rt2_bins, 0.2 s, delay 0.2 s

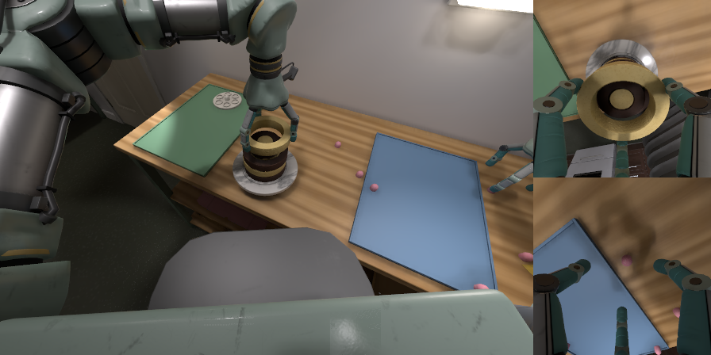R 376 -690 67, 0 1 -100, -100 1 0, 99, tips 0 -58 146, 50 29 147, -50 28 147. L 477 -25 178, 0 0 -100, -26 -96 0, 118, tips 0 68 148, 58 -33 148, -57 -33 148. Base. Camera 98 -8 510, 58 -3 -81, -5 -100 0

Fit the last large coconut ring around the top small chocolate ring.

0 128 127 128 128 128 128 76 128 128 128 128 128 128 128 128 128 128 128 128 128 128 128 71 128 127 129 127 128 128 128 129 128 128 128 128
